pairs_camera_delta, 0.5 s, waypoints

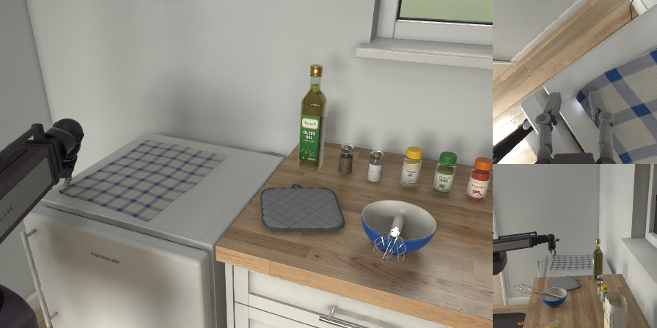R -528 59 1269, -37 71 59, 80 -8 59, 32. Camera 655, -1 -89 -45

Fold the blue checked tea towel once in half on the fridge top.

position x=-3 y=+16 z=+10 rotation rx=-10.6 ry=+9.4 rz=-17.2
